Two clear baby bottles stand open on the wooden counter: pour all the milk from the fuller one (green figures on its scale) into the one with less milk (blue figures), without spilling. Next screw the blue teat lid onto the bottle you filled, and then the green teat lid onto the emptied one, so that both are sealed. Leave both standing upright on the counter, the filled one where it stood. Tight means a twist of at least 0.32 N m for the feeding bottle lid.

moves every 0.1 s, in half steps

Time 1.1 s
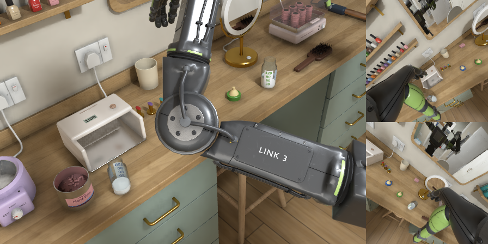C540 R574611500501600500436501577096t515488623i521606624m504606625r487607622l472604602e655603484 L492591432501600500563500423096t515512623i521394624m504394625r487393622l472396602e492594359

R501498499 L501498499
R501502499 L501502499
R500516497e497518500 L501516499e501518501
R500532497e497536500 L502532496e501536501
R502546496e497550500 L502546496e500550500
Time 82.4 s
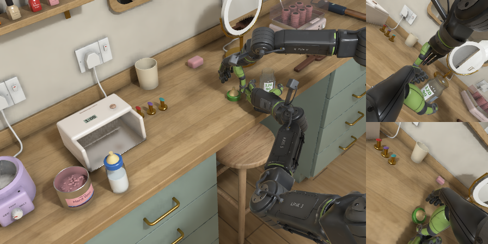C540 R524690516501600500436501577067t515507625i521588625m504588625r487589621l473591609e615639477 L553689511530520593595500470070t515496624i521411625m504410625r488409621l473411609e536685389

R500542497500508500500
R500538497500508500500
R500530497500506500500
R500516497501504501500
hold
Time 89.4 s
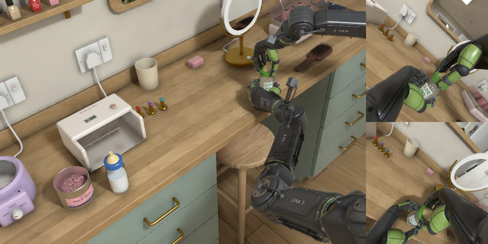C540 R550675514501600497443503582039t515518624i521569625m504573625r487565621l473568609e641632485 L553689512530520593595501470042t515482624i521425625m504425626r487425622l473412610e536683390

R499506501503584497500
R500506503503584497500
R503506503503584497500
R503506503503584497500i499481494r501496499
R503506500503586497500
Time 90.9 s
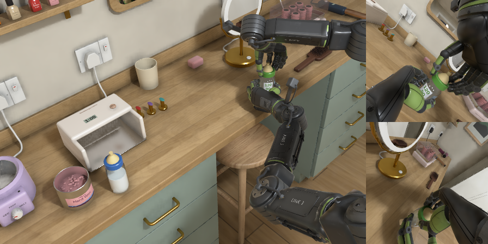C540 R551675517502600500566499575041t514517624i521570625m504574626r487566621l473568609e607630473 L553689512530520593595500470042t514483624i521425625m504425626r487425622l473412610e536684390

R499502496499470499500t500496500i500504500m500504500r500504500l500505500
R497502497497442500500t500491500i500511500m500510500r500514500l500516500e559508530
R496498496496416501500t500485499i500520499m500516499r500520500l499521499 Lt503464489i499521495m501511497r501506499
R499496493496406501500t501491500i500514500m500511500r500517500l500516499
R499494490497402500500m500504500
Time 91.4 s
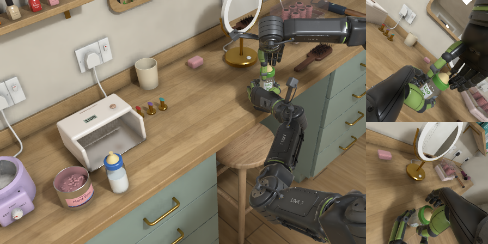C540 R550676516502600499513501599072t515503624i521589625m504589625r487586622l472590609e623631481 L553689512529520593595500470043t515483624i521425625m505425626r488425622l473412610e536684391

R496496490497402500500t500501500
R496496490496404501500i500499500
R499496490496404501500
R502496490496406501500
R503496492497420500500
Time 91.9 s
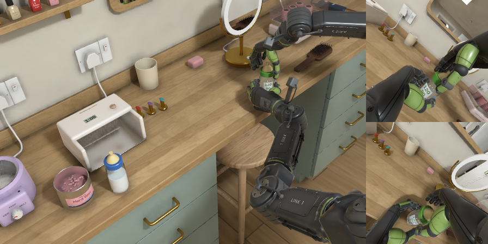C540 R550676513505600498431504572070t515504624i521589625m504589625r487589621l472591609e642633485 L553689512529520593595501470043t515483624i521425625m505425626r488425622l473412610e536684390

R503496494499438501500
R502496496500464503500
hold
hold
hold
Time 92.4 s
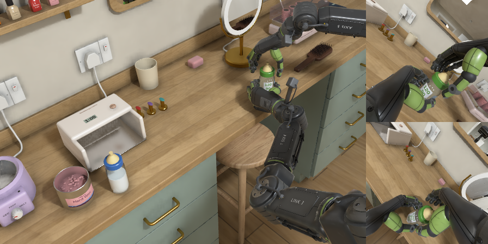C540 R551675512504600499413504549070t515504624i521589625m504589625r487589621l472591609e645634485 L553689512529520593595500470043t515483624i521425625m505425626r488425622l473412610e536684390

Rt500506500i500495500m500495500r500495500l500494501
hold
Rt500506500i500495500m500495500r500495500l500495500
Rt500505500i500495500m500495500r500495500l500497500
Rt500505500i500495500m500495500r500495500l500496500
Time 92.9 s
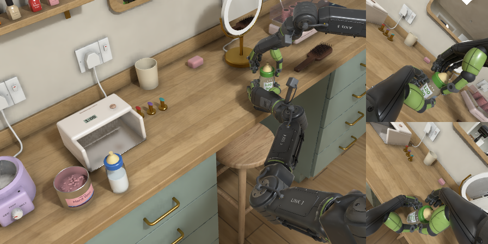C540 R551675512504600499413504549057t515511624i521582625m504583626r487583621l472584609e645634485 L553689512529520593595500470043t515483624i521425625m505425626r488425622l473412610e536684390

Rt500504500i500495500m500495500r500495500l500496500
Rt500504500i500495500m500495500r500495500l500496500
Rt500504500i500495500m500495500r500495500l500496500
Rt500504500i500495500m500495500r500495500l500496500
Rt500499500i500495500m500494500r500495500l500496500
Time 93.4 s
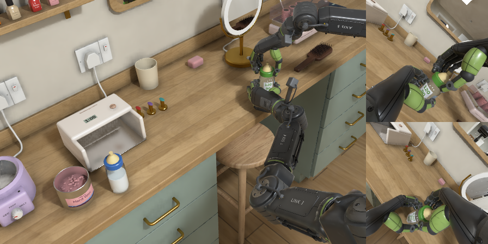C540 R551675512504600499413504549044t515516624i521574625m504575626r487575622l472577609e645634485 L553689512529520593595500470043t515483624i521425625m505425626r488425622l473412610e536684390

R499498499500508500500i500495500m500500499r500495500l500496500
R499498499500526500500i500495500r500495500l500496500
R499498499501546499500i500495500r500495500l500495500
R499498501503564497500t500507500i500497500m500498500r500497500
R497498503503574497500t501521497i499491498m500494499r500497499 L499498496500500500500
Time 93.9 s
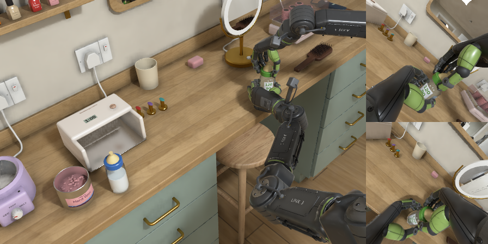C540 R550675513504600498427504569043t515514624i521568626m504575625r487569622l472571610e642633485 L553689513530520593595501470043t515483624i521425625m505425626r488425622l473412610e536684390

R497498503504578499500t503534491i499485495m500491498r501495499
R498498504504580499500t503536489i499482494m500490497r501494498
R501498504504580499500t501529492i499484495m501489497l500498500
R501498504501578499500t500524494i499486496m501489498l500497500
R501496504501578499500
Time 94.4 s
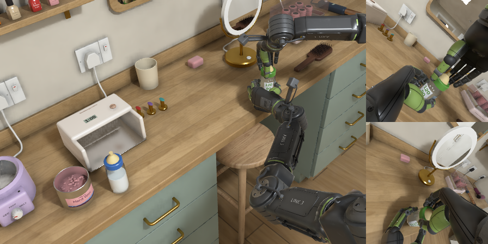C540 R550676515504600498499502600036t516519624i522566625m504573625r487569622l472568610e626630481 L553689512530520593595501469043t514483624i521425625m505425626r488425622l473412610e536684390

R503496503504578499500t500526493r501495499
R503496500504578499500 Lt504463489i500521495m499511497r500506499
R503498500503570497500
R504498499503558497500
R503496497501538499500t500529492i499485496m500489497r500494498
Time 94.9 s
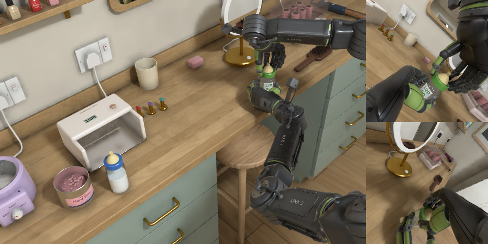C540 R551676517503600498560500580036t516519624i522566625m504573626r487569622l472567610e608630473 L553689512530520593595501470043t515483624i521426626m504425625r487425622l473412610e536684390

R502496496501516499500t500533490i498483495
R502496496500504500500t501536488i498482494m501487496r501493498
hold
Rt501538487i499479493m501485496l500497500
Rt500520496i499489497m500492498r500497499l500499500
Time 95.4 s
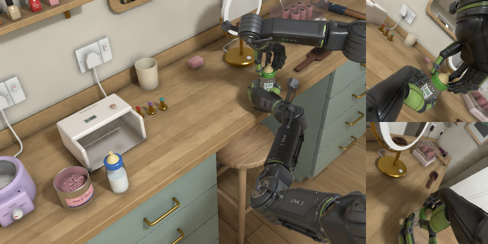C540 R551676517503600498567500575035t516519624i522565625m504573626r487569622l472566610e605630471 L553689512530520593595501469043t515483624i521426626m504425625r487426622l473412610e536684390

Rt499500500i499500500m499500500r499500500l500501500
R499496496500490500500t500498500i499503500m500502500r500502500l500504500
R499496496500478500500t500497500i500504500m500504500r500504500l500506500
R499496496499454501500t500492500i500514500m500510500r500513500l500515500
R497498494499426501500t499483499i500525499m500518499r501519500l500520500e572506542
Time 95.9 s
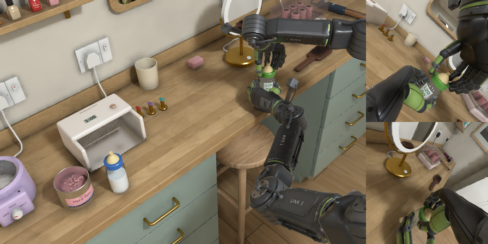C540 R550675517504600498558499581044t517515625i522570626m503577626r487572622l472571610e610630474 L553689512530520593595501470043t515483624i521425626m504425625r487426622l473412610e536684390

R497498491496410501500t499489499i499520499m501511499r501514500l501515499
R497498491496404501500t499496500i500508500r501507500
R499500490496402501500i500499500m500499500l501504499
R499498487496402501500i500497500l500501500
R500498489497404503500l500501500
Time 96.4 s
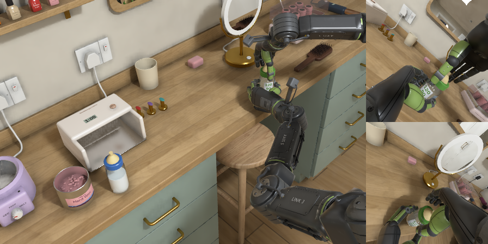C540 R550676514505600498469503595071t515504625i521590625m504590625r488589622l473591609e633631483 L553689512530520593595501470043t516483624i521425626m504425625r487426622l473412610e537683390

R502498490496402504500l500501500
R502498493496412501500
R503498494497428503500
R500498494497452503500
R500496497499478501500
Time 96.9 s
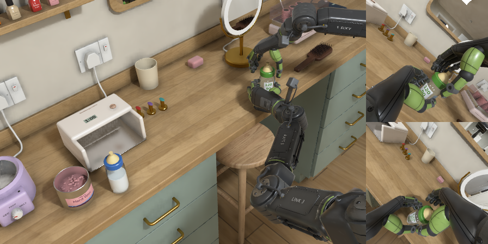C540 R551676512504600499414504552071t515504625i521589625m504589625r488589622l473591609e645634485 L553689512530520593595501470043t516483624i521425626m504425625r487426622l473412610e537683390

hold
hold
hold
Rt500504500i500494500m500495500r500496500l500495500
Rl500495500
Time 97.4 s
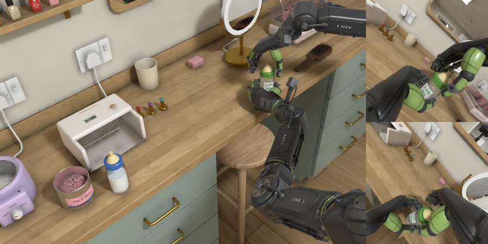C540 R551676512504600499413504549068t515505625i521587625m504588625r488588622l473589609e645634485 L553689512530520593595501470043t516483624i521425626m504425625r487426622l473412610e537683390

Rt500504500i500495500m500495500r500496500l499497500
Rt500504500i500495500m500495500r500495500l499502499
Rt500504500i500495500m500495500l499503498
Rt500504500i500495500m500495500r500495500l499507498
Rt500504500i500495500m500495500r500495500l499508498 Lt501463488m501510497r500506499
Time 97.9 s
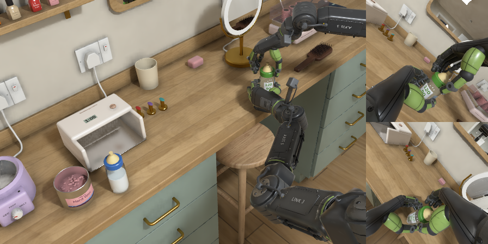C540 R551676512504600499413504549054t515511625i521579625m504580625r488581622l473583611e645634485 L553689512530520593595501470043t516483624i521425626m504425625r487426622l473412610e537683390

Rt500504500i500495500m500495500r500495500
Rt500504500i500495500m500495500r500494500
Rt500504500i500495500m500495500r500494500
Rt500499500i500495500m500495500r500494500
Rt500499500i500495500m500501500r500494500
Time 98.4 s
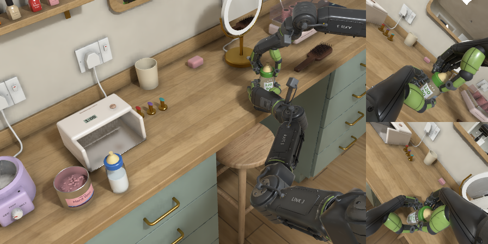C540 R551676512504600499413504549043t515515625i521571625m504574625r488572622l472590609e645634485 L553689512530520593595501470043t516483624i521425626m504425625r487426622l473412610e537683390

Ri500495500m500501500r500494500
Rt500501500i501500500m500499500
R500498497500508500500t501515498i500494498m500495499
R499498499501526499500t502530494i499487496m501491498r500496499l500499500
R499498499503546500500t503538488i499482494m501489496r500495498
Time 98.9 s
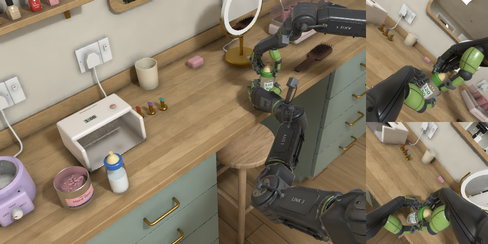C540 R551676512504600498418505556039t516516624i521567625m504573625r488567622l472590609e644634485 L553689512530520593595501470043t515483624i521425626m504425625r487426622l473412610e537683390

R499496501503564500500t503536489r500494498l500498501
R497496503503572497500t502536489i499480494m500486496r501493498l500497501
R497498503503576497500l500498501
R497498503504578499500
R500496503504578499500l500501500
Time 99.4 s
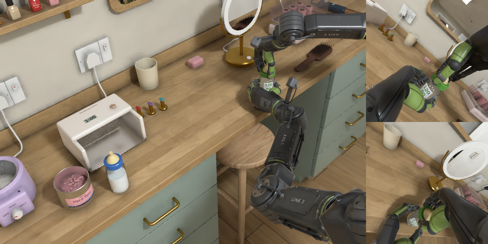C540 R550676514504600498468503595037t517517625i522566625m504572625r487566622l472587610e634631484 L553689512530520593595501470043t515483624i521425626m505425625r487426622l473412610e536683390

R500496503503578500500
R501498501501576499500
R501498501503574497500
R503496500503568497500
R503496500501560499500
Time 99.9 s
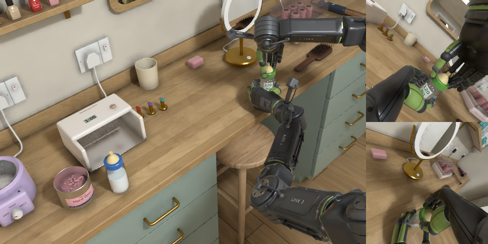C540 R550676516503600498535500594037t510517624i522565625m504573626r488568622l472588610e616630478 L553689512530520593595501469043t514483624i522425626m505425626r487425622l473412610e536683390

R503496500501552499500t509538488i498484494l500501500
R503498497501544499500
R503496497501536499500t514538489r501490497 L499498499
R502496496500524500500t516538488i499486495
R502496496 Lt505464489m500512496
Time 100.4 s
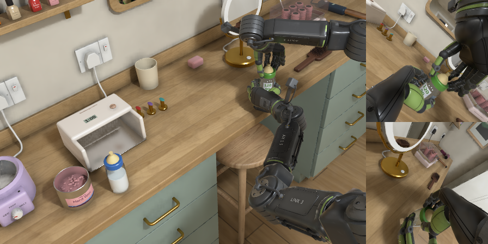C540 R550676517503600499564499577037t507517624i522564625m504573626r488569623l472588610e606630472 L553689512531520593595501468042t513482624i522425626m505424626r487425622l473412610e536683390

Rt518539488
hold
hold
Rt509520497i499492498m500493498r500495499
R502496496500506500500t499500500i500499500m500500501r500501500l500501500
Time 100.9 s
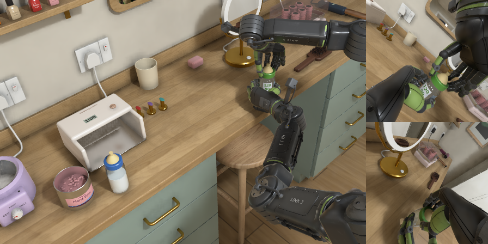C540 R551676517503600498564499577038t510516624i523564625m504573626r488569622l472588610e606630472 L553689512531520593595501468042t514482624i522425626m505424626r487425622l473412610e536683390

Rt499498500i500502500m500502500r500503500l500502499
Rt500497500i500504500m500504500r500504500l500504499
Rt502493499i500515500m500510499r500513499l500509496 Lt505464489i498522494r501507498
Rt504484499i499528500m500519499r500521499l500512495
Rt505489500i498524500m500514499r500517499l500511495
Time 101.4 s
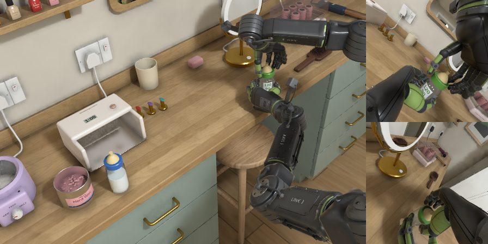C540 R551676517503600498566499575062t510506624i523581626m504585626r488584622l472597606e605630471 L553689512530520593595501469042t517482624i521425626m505425626r487427621l473412610e536683390

Ri498511500l500505497
Rt502500501i499501500m500501500l500499500
R500498497t501501500l500497502
R500488497500498500500t501501500l500495503
R500468497500494500500l500494503
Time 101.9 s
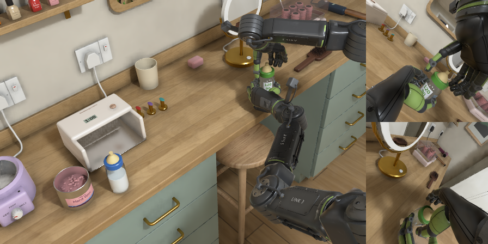C540 R551675517503600498566499575076t514501624i521592625m504592625r488592622l472599605e605630471 L553689512530520593595501470042t517482624i520425626m505425625r487427621l473412610e537683390

R503444497500488500500l500494503
R504420499500484500500l500497501 Lt501464489i500522494m500511497r500504500
R514410503500478500500
R528410506500474500500e548434513
R535424508500474500500l501499500e555430512 Lt500464489r501505499
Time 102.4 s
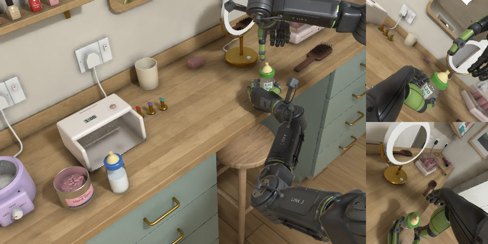C540 R552658518503600499554499584076t515502624i521592625m504592625r488592622l472593607e613618474 L553689512530520593595501470042t517483624i521425626m504425626r487427621l473412610e537683390

R532438508500480500500l501500500e545446507
R520460506500486500500l500501500
R507482502
hold
Rl500499500
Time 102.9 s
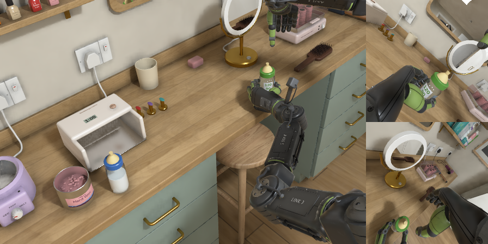C540 R558647520504600499543499590076t515502624i521592625m504592625r488592622l472594607e620610475 L553689512530520593595501470042t516483624i521425626m504425626r487427621l473412610e536683390

hold
Lt500481497i500511498m500506499r500503500
Rl500499501 Lt501500500i500501500m500501500r500501500l500499500
Lt500502500i500498500m500498500r500498500l500498499
Rl500499500 Lt500503500i500495500m500495500r500495500l500496499
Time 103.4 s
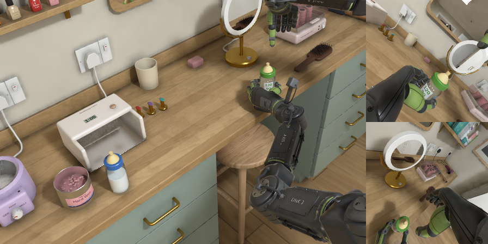C540 R558647520504600499543499590076t515502624i521592625m504592625r488592622l472593608e620610475 L553689512530520593595501470046t516486625i521424626m504424626r487426622l473412609e536683390

Rl500501500 Lt499508500i500490500m500489500r500492500l500491496
Lt499519499i500480499m500481499r500480500l500488495
Rl501500500 Lt499515499i500485499m500485499l499489495
Rl501500500 Lt500508500l500495497
Rl500501500 Lt500501500i500499500m500498500l500501500
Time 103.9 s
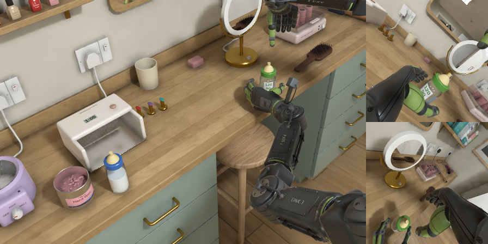C540 R558647520504600499543499590076t515502624i521592625m504592625r488592622l473593608e620610475 L553689512530520593595501470083t515503624i521404625m504405625r487405622l472398603e536683390

Ll500503502
L496494487t500499500l500505503
L491490470l500503502e469502482
L483484447l500502501e453506465
L475476427e445512450
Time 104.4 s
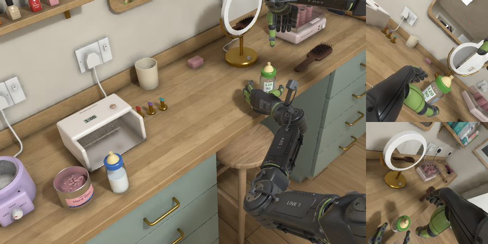C540 R558647520504600499543499590076t515502624i521592625m504592625r488592622l473593608e620610475 L551688507529520593595501470083t515502624i521404625m504404625r487405622l472403606e531684386

L476464419l500501500e444510443
L477454423e446502449
L481450436e455494458
L485458449e466492469
L490470466
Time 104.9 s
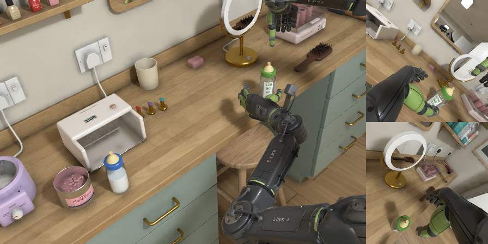C540 R558647520504600499543499590076t515502624i521592625m504592625r488592622l473593608e620610475 L546677488529520593595500470082t515502624i521404625m504404625r487405622l472404606e518685374

hold
hold
hold
hold
hold
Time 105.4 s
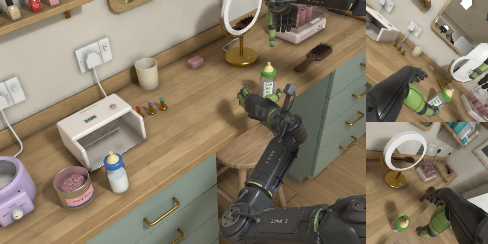C540 R558647520504600499543499590076t515502624i521592625m504592625r488592622l473593608e620610475 L545676487530520593595501470082t515502624i521404625m504404625r487405622l472404606e517684373

hold
hold
hold
hold
hold
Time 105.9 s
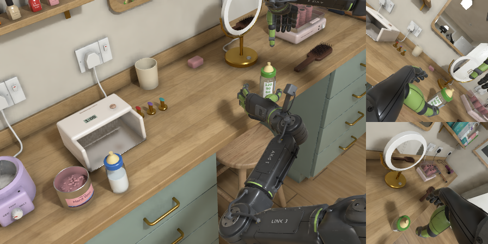C540 R558647520504600499543499590076t515502624i521592625m504592625r488592622l473593608e620610475 L545676487530520593595501470082t515502624i521404625m504404625r487405622l472404606e517684373

hold
hold
hold
hold
hold
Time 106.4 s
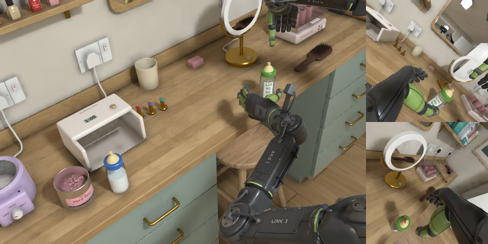C540 R558647520504600499543499590076t515502624i521592625m504592625r488592622l473593608e620610475 L545676487530520593595501470082t515502624i521404625m504404625r487405622l472404606e517684373

hold
hold
hold
hold
hold
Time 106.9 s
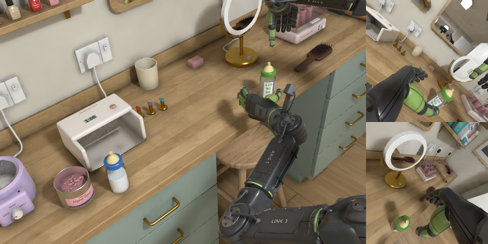C540 R558647520504600499543499590076t515502624i521592625m504592625r488592622l473593608e620610475 L545676487530520593595501470082t515502624i521404625m504404625r487405622l472404606e517684373

done
